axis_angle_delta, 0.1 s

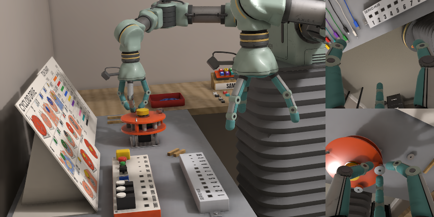R 552 -126 107, 0 0 -100, -29 -96 0, 31, tips 0 -24 147, 20 12 146, -20 11 146. L 378 509 209, 0 0 -100, 0 -100 0, 142, tips 0 82 147, 71 -41 147, -71 -41 147. Base. Camera 780 1525 494, -19 -95 -23, -98 21 -6

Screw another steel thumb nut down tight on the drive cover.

right position: 0.0 0.0 0.0; rotation: 0.00 0.00 1.00 38.7; gripper: 3.1; thumb: 0.0 0.0 0.0; index: 0.0 0.0 0.0; middle: 0.0 0.0 0.0
left position: 0.0 0.0 0.0; rotation: 0.52 0.85 0.06 0.1
base: 0.0 0.0 0.0
